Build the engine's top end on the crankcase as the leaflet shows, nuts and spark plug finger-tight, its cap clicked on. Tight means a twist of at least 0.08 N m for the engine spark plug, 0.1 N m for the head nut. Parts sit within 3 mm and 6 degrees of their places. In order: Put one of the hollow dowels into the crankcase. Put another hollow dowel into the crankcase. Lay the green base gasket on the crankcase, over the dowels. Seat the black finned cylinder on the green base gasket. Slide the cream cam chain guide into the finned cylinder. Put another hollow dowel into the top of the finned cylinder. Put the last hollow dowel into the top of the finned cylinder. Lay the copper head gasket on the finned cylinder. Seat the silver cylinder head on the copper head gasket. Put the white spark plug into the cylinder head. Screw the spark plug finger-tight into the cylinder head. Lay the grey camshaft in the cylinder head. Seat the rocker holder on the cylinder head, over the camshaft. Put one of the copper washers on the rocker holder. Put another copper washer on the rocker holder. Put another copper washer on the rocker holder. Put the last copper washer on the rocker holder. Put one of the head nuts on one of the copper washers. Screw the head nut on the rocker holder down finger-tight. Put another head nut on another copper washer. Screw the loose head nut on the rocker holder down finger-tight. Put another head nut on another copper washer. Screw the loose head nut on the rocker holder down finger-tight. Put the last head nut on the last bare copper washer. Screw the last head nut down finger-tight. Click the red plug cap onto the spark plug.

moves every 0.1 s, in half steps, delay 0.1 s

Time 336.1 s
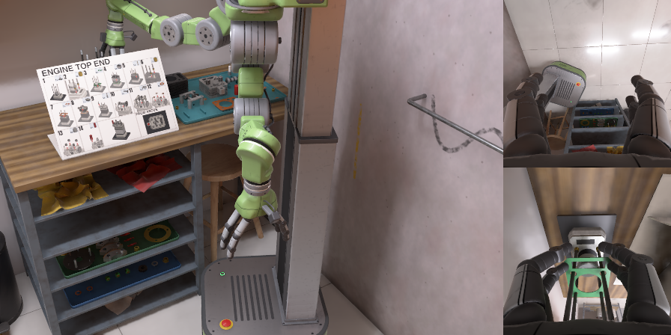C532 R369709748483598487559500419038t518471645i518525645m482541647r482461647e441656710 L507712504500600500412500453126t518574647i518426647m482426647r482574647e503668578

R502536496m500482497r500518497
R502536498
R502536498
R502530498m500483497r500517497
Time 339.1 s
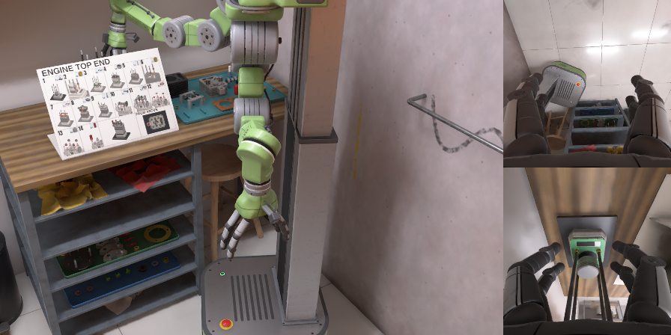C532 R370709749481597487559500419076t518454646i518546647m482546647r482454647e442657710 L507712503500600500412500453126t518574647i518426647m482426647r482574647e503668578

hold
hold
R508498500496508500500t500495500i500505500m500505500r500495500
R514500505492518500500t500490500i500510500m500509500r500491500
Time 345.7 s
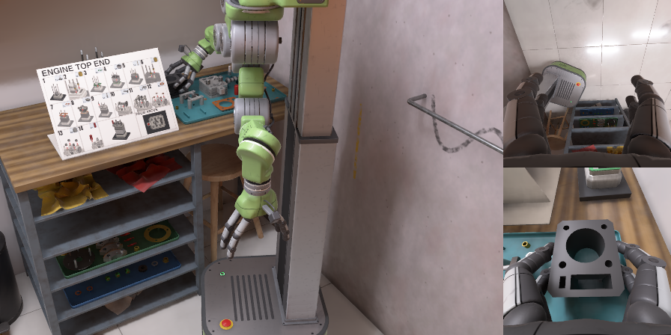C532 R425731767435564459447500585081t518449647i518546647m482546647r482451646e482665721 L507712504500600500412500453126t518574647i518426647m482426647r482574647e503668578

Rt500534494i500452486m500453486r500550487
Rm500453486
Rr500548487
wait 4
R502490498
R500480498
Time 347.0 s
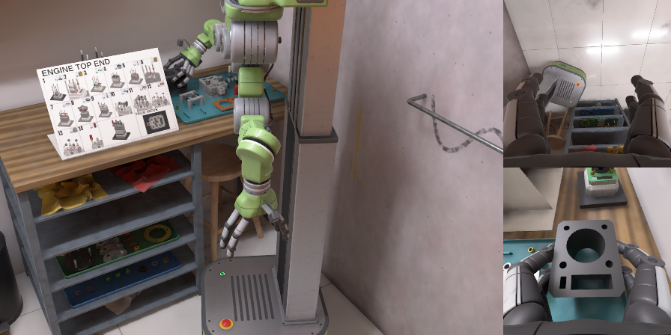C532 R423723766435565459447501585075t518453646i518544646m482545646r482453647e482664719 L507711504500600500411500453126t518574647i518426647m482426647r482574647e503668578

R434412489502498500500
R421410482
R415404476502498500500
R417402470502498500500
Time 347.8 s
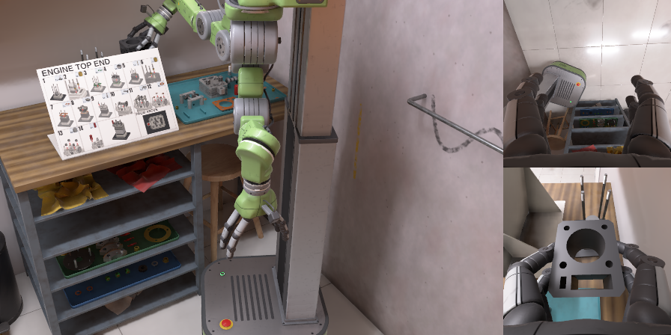C532 R391687755437566459445499583075t518453646i518544646m482545646r482453647e469652714 L507712504500600500411500453126t518574647i518426647m482426647r482574647e503668578

R441410433
R447420429498496502500
R455442430496496502500
R465462438496496504500
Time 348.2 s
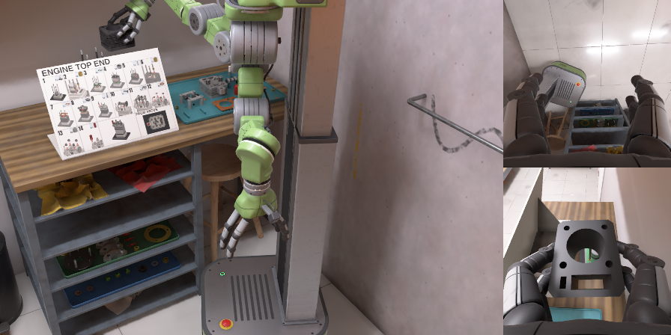C532 R378670741438566457443499582075t518453646i518544646m482545646r482453647e464645709 L507712504500600500411500453126t518574647i518426647m482426647r482574647e503668578

R482494459498496502500
R495516482
R502522496
R504512500
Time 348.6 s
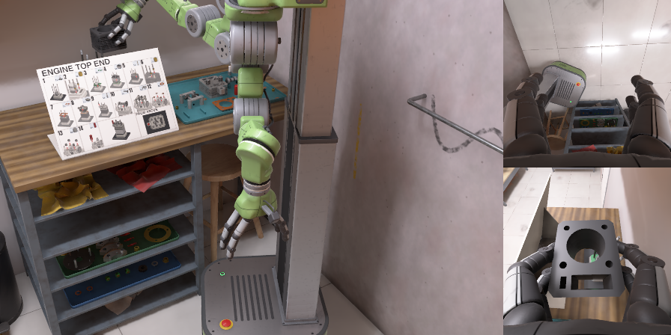C532 R374671734438565455441500581075t518453646i518544646m482545646r482453647e462646705 L507712504500600500411500453126t518574647i518426647m482426647r482574647e503668578

R506502498
hold
hold
hold
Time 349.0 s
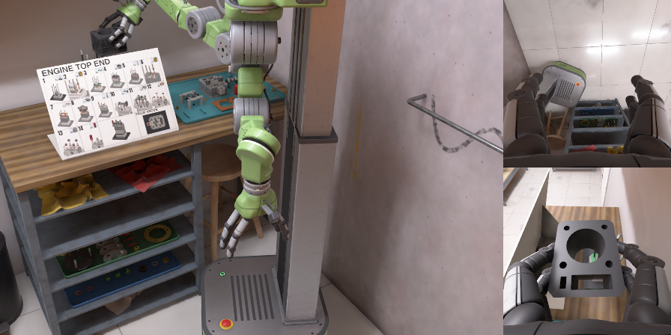C532 R374673734438565455441500581075t518453646i518544646m482545646r482453647e463647705 L507712504500600500412500453126t518574647i518426647m482426647r482574647e503668578

hold
hold
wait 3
R506490496
hold
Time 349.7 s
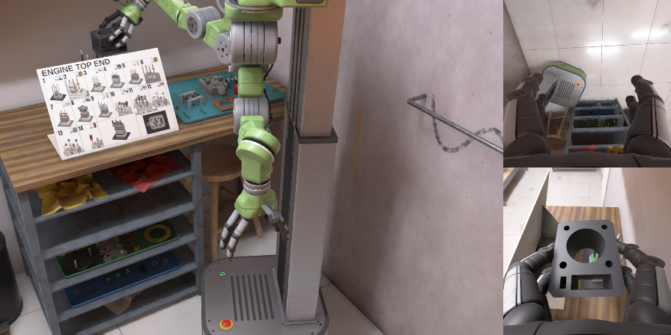C532 R374673734438565455441500581075t518453646i518544646m482545646r482453647e463647705 L507712504500600500412500453126t518574647i518426647m482426647r482574647e503668578

hold
hold
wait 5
R492494504
R478494509
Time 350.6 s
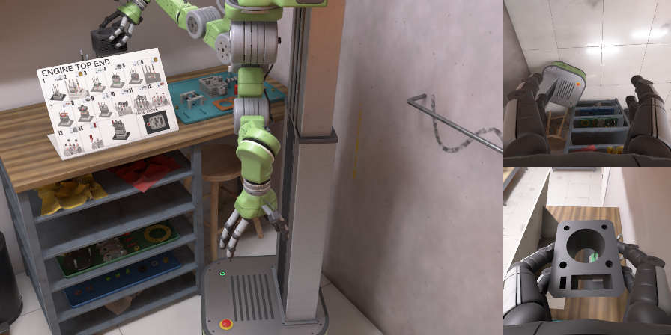C532 R374673734438565455441500581075t518453646i518544646m482545646r482453647e463647705 L507712504500600500411500453126t518574647i518426647m482426647r482574647e503668578

R459494514
R451494518
R453494516500502502500
R461494512500502502500
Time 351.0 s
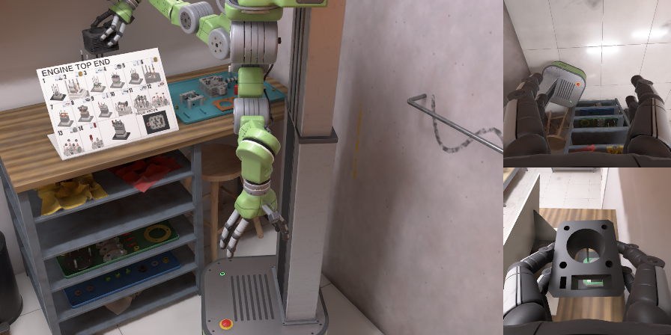C532 R366673737439565455441501581075t518453646i518544646m482545646r482453647e456644710 L507712504500600500412500453126t518574647i518426647m482426647r482574647e503668578

R476494509
R484492505
R494496502
R498498500
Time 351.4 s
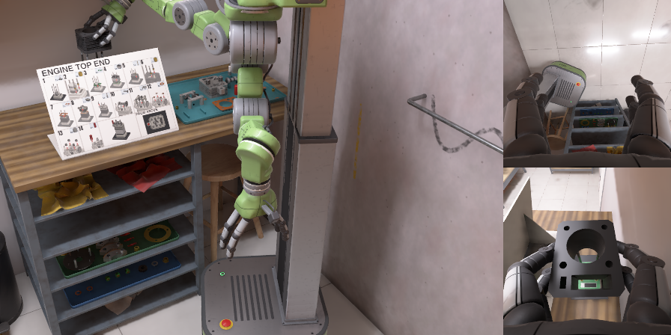C532 R358674740438564455441501581075t518453646i518544646m482545646r482453647e451642713 L507712504500600500411500453126t518574647i518426647m482426647r482574647e503668578

R500500500
R502502498
R504504498
R504502498
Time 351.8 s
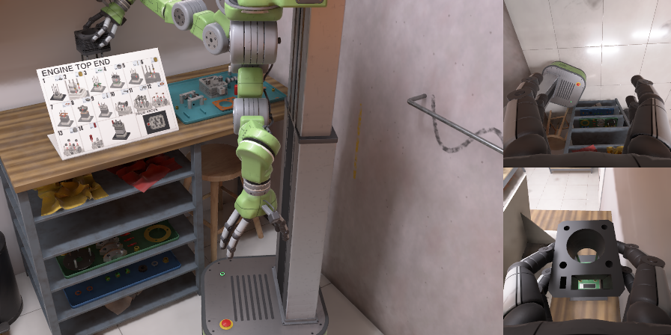C532 R357676740438564455441500581075t518453646i518544646m482545646r482453647e451643713 L507712504500600500412500453126t518574647i518426647m482426647r482574647e503668578

R506502498
R506502498
hold
hold
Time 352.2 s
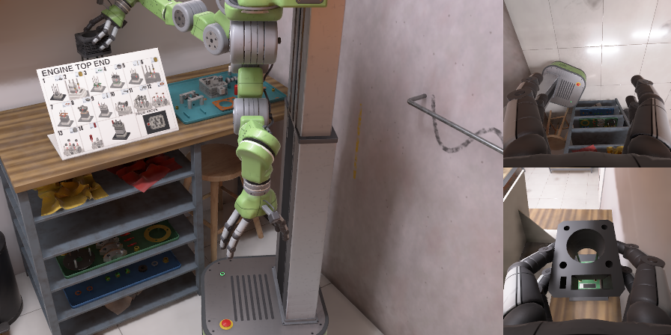C532 R358678740438564455442500581075t518453646i518544646m482545646r482453647e451644713 L507712504500600500412500453126t518574647i518426647m482426647r482574647e503668578

hold
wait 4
R504506498
R504522498
R504540498
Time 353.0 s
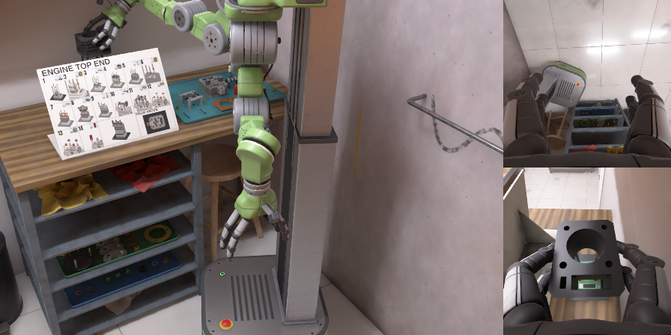C532 R358678740438564455442500581075t518453646i518544646m482545646r482453647e451644713 L507712504500600500412500453126t518574647i518426647m482426647r482574647e503668578

R504548498
R504554496
R504554498
R504554498
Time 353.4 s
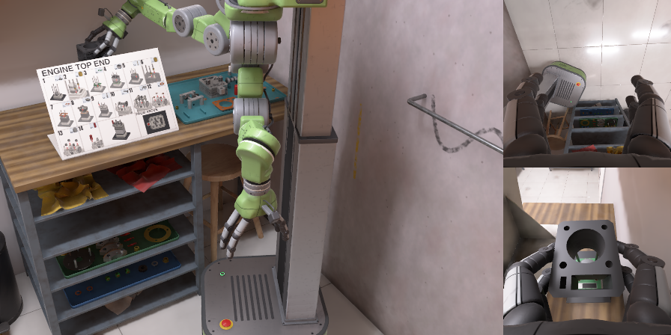C532 R357690740438564455441500581075t518453646i518544646m482545646r482453647e451649713 L507712504500600500412500453126t518574647i518426647m482426647r482574647e503668578

R504552498
R504542496
R504530498
R504520498
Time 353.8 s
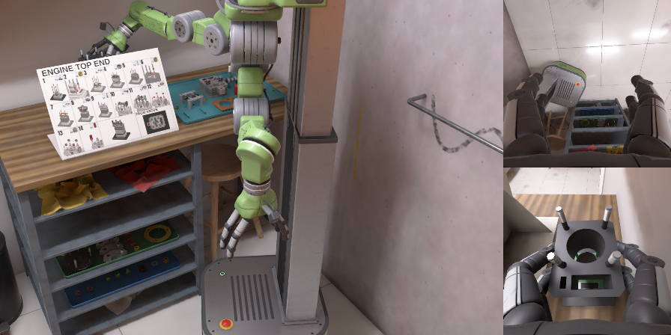C532 R358702740438564455441501581075t518453646i518544646m482545646r482453647e451654713 L507712504500600500411500453126t518574647i518426647m482426647r482574647e503668578

R504516498
R504520498
R504526498
R504528498
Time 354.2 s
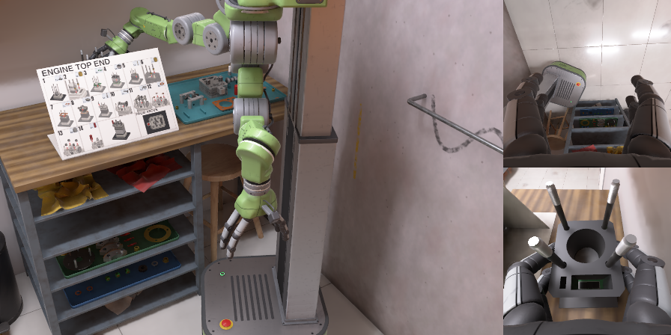C532 R358708740438564455441500581075t518453646i518544646m482545646r482453647e450656714 L507712504500600500411500453126t518574647i518426647m482426647r482574647e503668578

R504524498
R502514500
R502502500
R502496498
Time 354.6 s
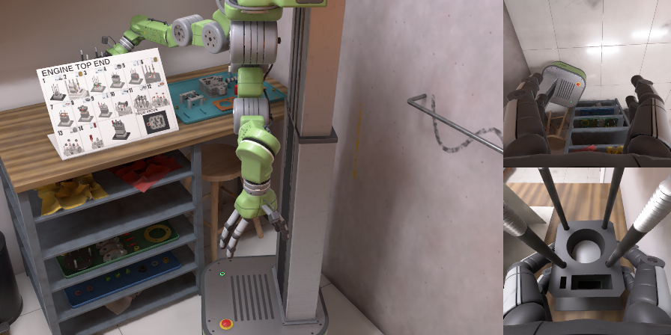C532 R357715740438564455441500581075t518453646i518544646m482544646r482453647e450657714 L507712504500600500412500453126t518574647i518426647m482426647r482574647e503668578

R502498496
R504498494
hold
R506500496
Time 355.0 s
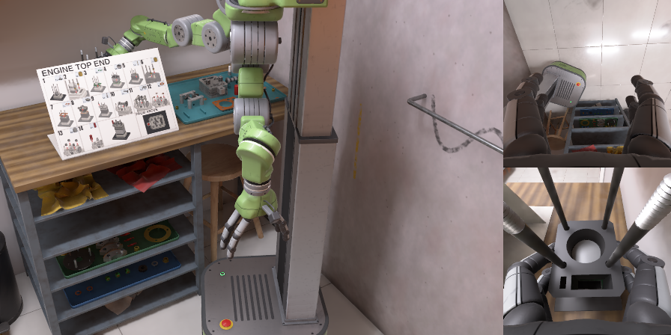C532 R358715740438564455442500581075t518453646i518544646m482545646r482453647e449657714 L507712504500600500412500453126t518574647i518426647m482426647r482574647e503668578

R504496498
R504492500e496488506
R502492500e494488506 Le500496502
R502496500
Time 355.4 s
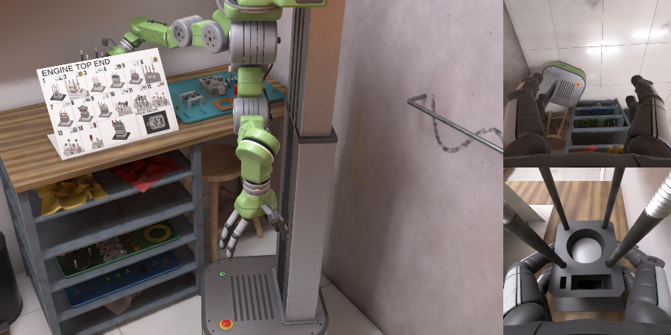C532 R358716740438564455442501581075t518453646i518544646m482544646r482453647e450657714 L507712504500600500411500453126t518574647i518426647m482426647r482574647e503668578

R504500498
R502498498
R504498498
hold
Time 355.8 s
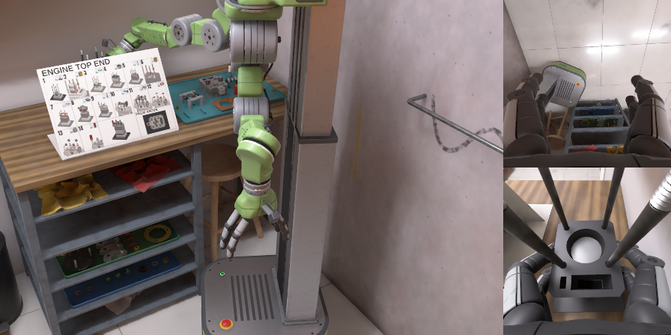C532 R358717740438564455442500581075t518453646i518544646m482544646r482453647e449657715 L507712504500600500412500453126t518574647i518426647m482426647r482574647e503667578

hold
hold
hold
R504494498
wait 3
R502498498t500519498i499470495m499470495r499530495
Rt500503500i500495500m500495500r500505500
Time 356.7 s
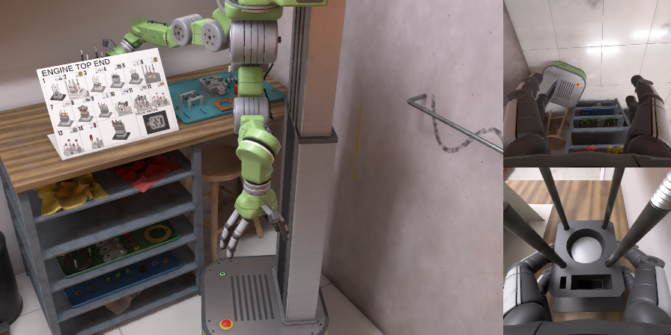C532 R358717740438564455442500581075t518453646i518544646m482544646r482453647e449657715 L507712504500600500412500453126t518574647i518426647m482426647r482574647e503667578

Rt500499500i500501500m500501500r500499500
Rt500499500i500501500m500501500r500499500
Rt500499500i500501500m500502500r500499500
R502498498t500498500i500502500m500502500r500498500
Rt500493500i500509500m500508500r500493500
Rt500492500i500509500m500508500r500492500
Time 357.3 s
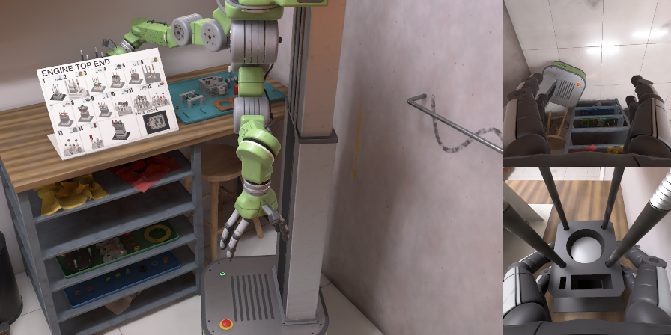C532 R358717740438564455442500581082t518449646i518548647m482548647r482450646e449657715 L507712504500600500411500453126t518574647i518426647m482426647r482574647e503667578

R502498498t500496500i500507500r500495500
Rr500499500
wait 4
R502496498
R502490498
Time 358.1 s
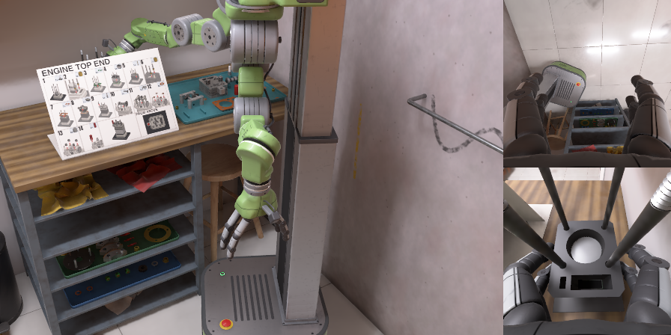C532 R358717740438564455442500581095t518444646i518556647m482555647r482444647e449657715 L507712504500600500412500453126t518574647i518426647m482426647r482574647e503667578

R502482496e504506496
R502472498e504508494
R502460498e504500494
R502446498e504490496
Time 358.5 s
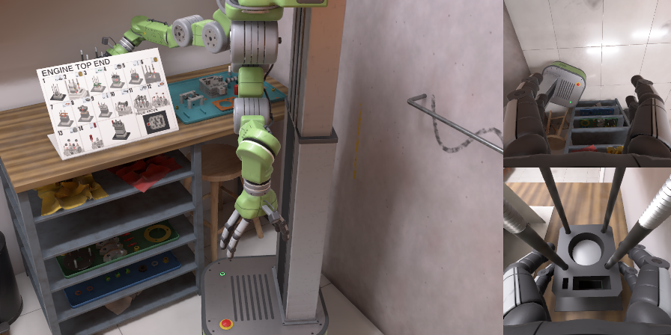C532 R358714740438564455442500581095t518444646i518556647m482555647r482444647e450658714 L507712503500600500411500453126t518574647i518426647m482426647r482574647e503668578

R502430498e502484496
R502418498
R502410498
R502412498
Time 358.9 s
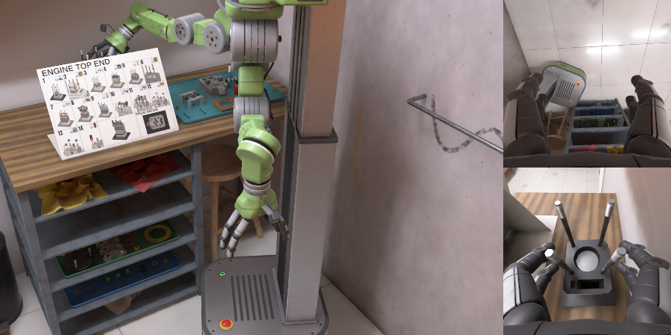C532 R358700740438564455442500581095t518444646i518556647m482555647r482444647e451655713 L507712504500600500411500453126t518574647i518426647m482426647r482574647e503667578

R502416498
R502426500
R502444498
R502460498
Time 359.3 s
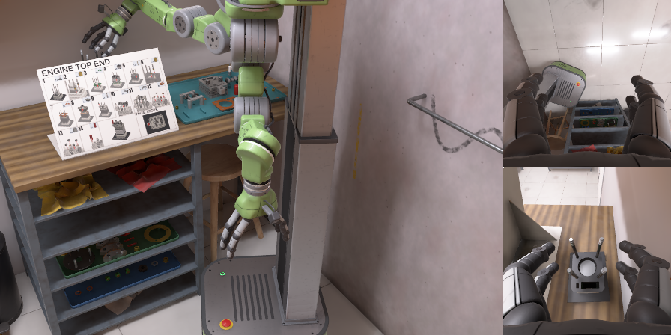C532 R358683740438564455442500581095t518444646i518556647m482555647r482444647e451648713 L507712503500600500411500453126t518574647i518426647m482426647r482574647e503667578

R502472498
hold
hold
hold
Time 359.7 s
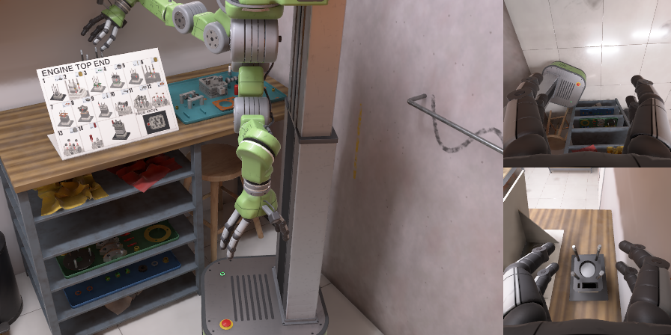C532 R358677740438564455442500581095t518444646i518556647m482555647r482444647e451646713 L507712503500600500412500453126t518574647i518426647m482426647r482574647e503667578

R502498498500500500500
R506496502t500506500i500496500m500495500r500505500
R513492511502500498500t500512500i500490500m500490500r500510500
R525486523506500498500t500513500i500488500m500488500r500512500
R538482538508500496500t500508500i500488500m500488500r500512500
